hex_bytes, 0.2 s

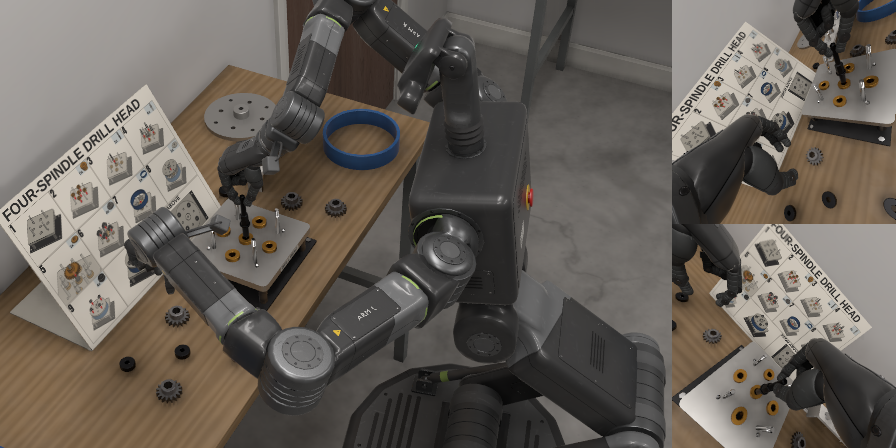R -175 1223 1368, -1 100 1, -97 -1 23, 0, tips 15 37 124, 16 55 125, 6 45 63, -10 43 56, -22 42 51. L -294 1249 1198, 1 100 0, 37 0 -93, 34, tips 15 -22 124, 24 -71 125, 6 -71 125, -10 -40 66, -21 -39 60. Camera 1391, 0 68 73, 100 0 0

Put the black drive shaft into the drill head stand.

7FB7F9834800800800FFF800800800800800800800800800800800800800800800800800800800800800A47800800800800800800800800800800800800800800800
